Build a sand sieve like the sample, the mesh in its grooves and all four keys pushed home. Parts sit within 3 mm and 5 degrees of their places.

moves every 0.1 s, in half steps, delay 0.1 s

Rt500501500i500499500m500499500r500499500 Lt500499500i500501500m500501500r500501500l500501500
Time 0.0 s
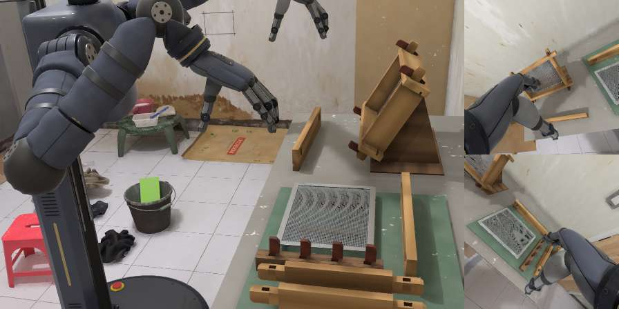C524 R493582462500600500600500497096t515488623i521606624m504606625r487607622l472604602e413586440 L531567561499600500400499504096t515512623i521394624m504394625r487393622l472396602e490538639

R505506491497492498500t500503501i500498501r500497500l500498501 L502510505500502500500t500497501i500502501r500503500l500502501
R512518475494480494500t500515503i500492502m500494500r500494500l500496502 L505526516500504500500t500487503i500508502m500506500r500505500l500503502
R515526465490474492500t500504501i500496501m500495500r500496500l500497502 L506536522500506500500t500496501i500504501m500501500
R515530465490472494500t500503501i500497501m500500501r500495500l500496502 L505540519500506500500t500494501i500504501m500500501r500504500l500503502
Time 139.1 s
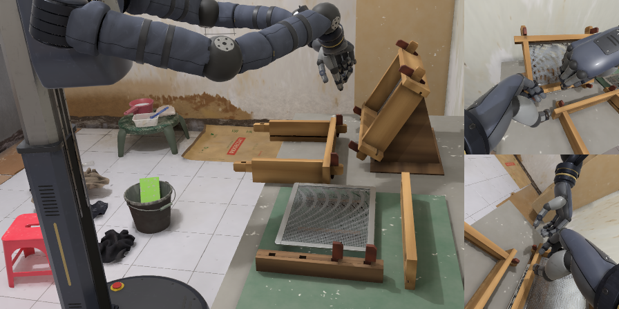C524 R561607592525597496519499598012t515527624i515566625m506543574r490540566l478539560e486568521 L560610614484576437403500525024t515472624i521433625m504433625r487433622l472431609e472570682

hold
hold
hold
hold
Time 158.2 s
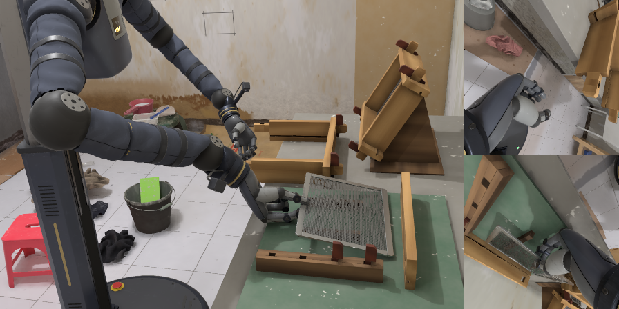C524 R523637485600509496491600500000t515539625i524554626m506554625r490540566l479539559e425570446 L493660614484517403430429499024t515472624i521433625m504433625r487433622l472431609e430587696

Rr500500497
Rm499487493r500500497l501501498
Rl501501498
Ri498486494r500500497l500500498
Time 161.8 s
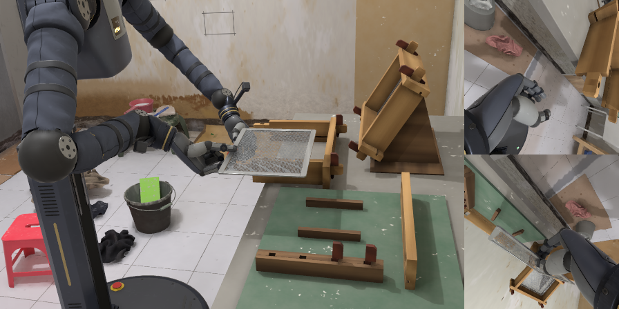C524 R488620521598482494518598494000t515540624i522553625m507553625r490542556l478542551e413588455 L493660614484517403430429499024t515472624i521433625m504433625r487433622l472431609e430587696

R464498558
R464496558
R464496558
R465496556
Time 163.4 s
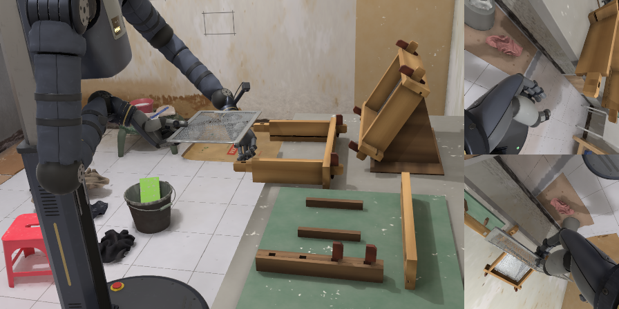C524 R456622568598481493518598493000t515540624i525553625m509553625r490543556l478542551e399616498 L493660614484517403430429499024t515472624i521433625m504433625r487433622l472431609e430587696

R467506551e488510551
R471512548e488506546
R478520540e474500538
R487538527e469496524
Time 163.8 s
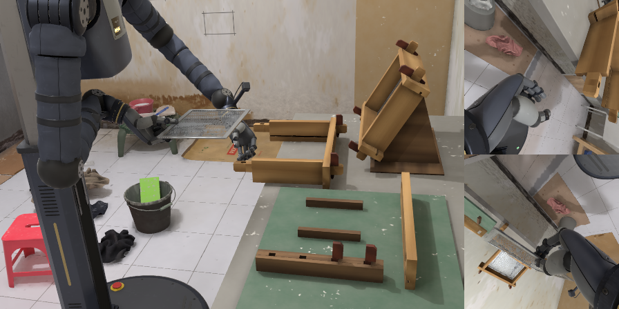C524 R449624578598481493518598493000t515540624i525553625m509553625r490543556l478542551e396618508 L493660614484517403430429499024t515472624i521433625m504433625r487433622l472431609e430587696

R495556513
R501564507t503527487i497491496m496485491
R504560505
R503538504m497486492
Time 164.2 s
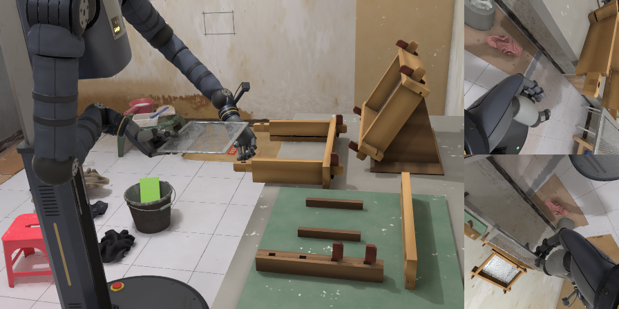C524 R449637581598481493518598493000t515540624i525553625m506553624r490543556l478542551e392618512 L493660614484517403430429499024t515472624i521433625m504433625r487433622l472431609e430587696

Rm500489495
hold
Rm498487493
R501500498m497486492
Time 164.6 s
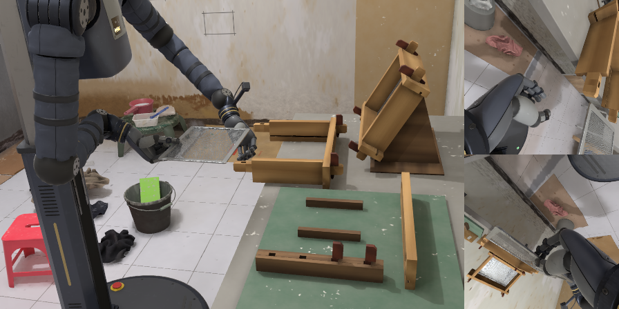C524 R448639582598481493518598493000t516540624i525553625m508553625r490543556l478542551e392618513 L493660614484517403430429499024t515472624i521433625m504433625r487433622l472431609e430587696

R500510500m496485491
R498518499503500499500
R498522499504498497500t503527487m497486492
R498524499m500490495
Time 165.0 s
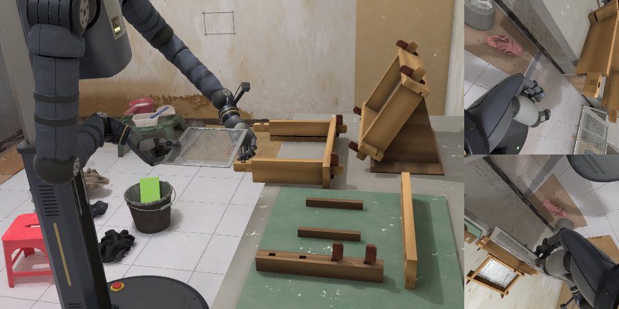C524 R448642582598481493519598495000t516540624i525554625m505553624r490543556l478542551e393618512 L493660614484517403430429499024t515472624i521433625m504433625r487433622l472431609e430587696

R501522498501498498500
R505518498i497489496m499488494
R514510496
R519502495
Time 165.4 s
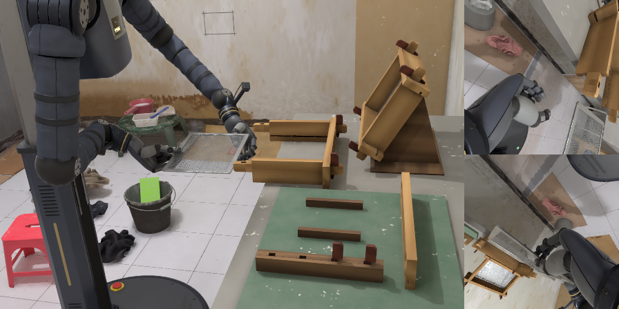C524 R449646581598480494519598495000t516540624i525554626m508553625r490543556l478542551e393618512 L493660614484517403430429499024t515472624i521433625m504433625r487433622l472431609e430587696

R522498494i496490496m497486492
R524500493
R523500495m499488494
R521500495501500498500i497487494m504497499
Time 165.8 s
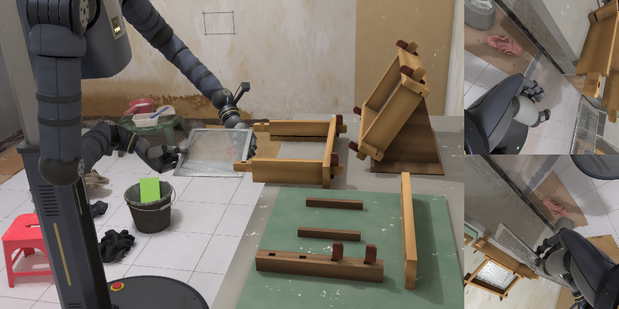C524 R454646580598480494519598495000t516540624i524555626m502551623r490543556l478542551e396618511 L493660614484517403430429499024t515472624i521433625m504433625r487433622l472431609e430587696

R521500495
R523498495t501527487m501492496
R523498495t501526488m500488494
R521498495
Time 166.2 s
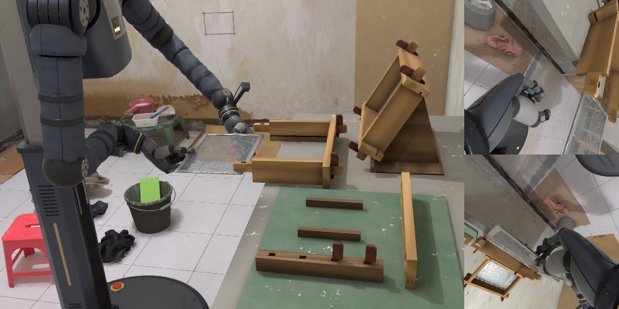C524 R459646579598480494520598496000t516541624i524554625m506554625r490543556l478542551e398618510 L493660614484517403430429499024t515472624i521433625m504433625r487433622l472431609e430587696

R513498498
hold
R500500500
hold
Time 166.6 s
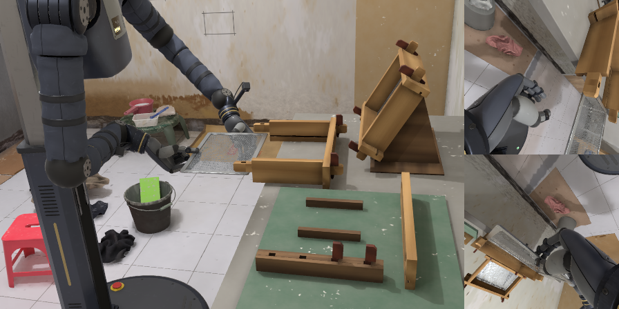C524 R461646579598480494520598496000t516541624i524554625m506553625r490543556l478542551e399619510 L493660614484517403430429499024t515472624i521433625m504433625r487433622l472431609e430587696

hold
R501500498
R503500499497498501500
R503500499496496503500
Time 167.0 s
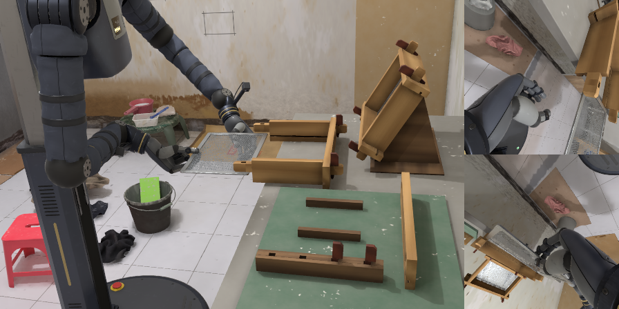C524 R461646579598480495520598495000t516541624i524554625m506553625r490543556l478542551e400619510 L493660614484517403430429499024t515472624i521433625m504433625r487433622l472431609e430587696

R502500497
R502500497499498502500
R501500498499498502500
hold
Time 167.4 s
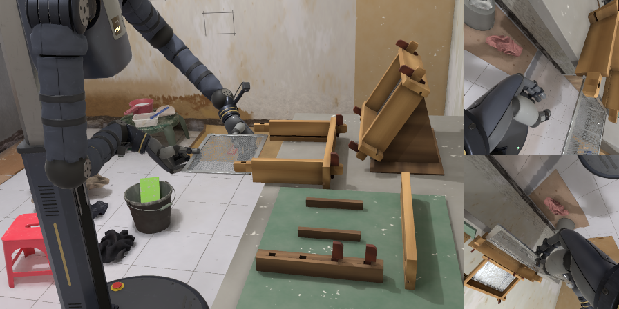C524 R462646579598482497518598494000t516541624i524554625m506553625r490543556l478542551e400618509 L493660614484517403430429499024t515472624i521433625m504433625r487433622l472431609e430587696

hold
R501500498
R503500499498498499500
R503500499
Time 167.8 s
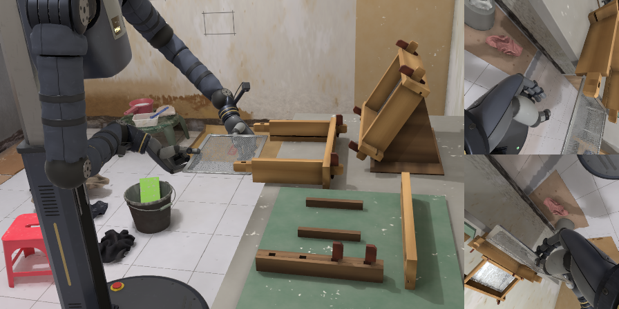C524 R462646578598482497518598494000t516541624i524554625m506553625r490543556l478542551e400618508 L493660614484517403430429499024t515472624i521433625m504433625r487433622l472431609e430587696

R503500499
Rt500526488
R501500498
hold
